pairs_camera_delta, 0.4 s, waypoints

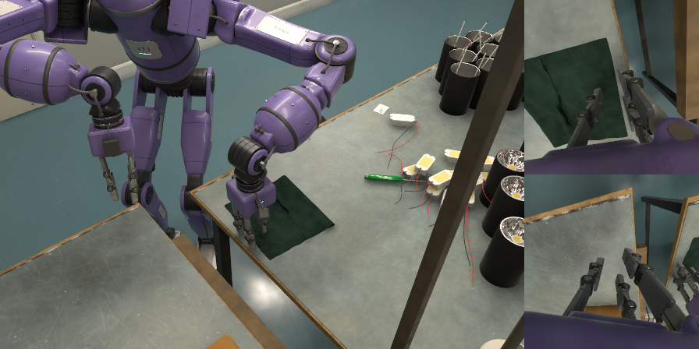R -317 36 1147, 6 88 47, 97 -16 18, 30. L -20 138 1240, 4 72 70, -83 41 -37, 35. Camera 965, 0 -73 -68

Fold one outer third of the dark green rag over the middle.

R: position x=+0 y=+0 z=+0 grip=-1 | L: position x=+0 y=+2 z=+3 rotation rx=+0.3 ry=+0.2 rz=-0.2 grip=-35
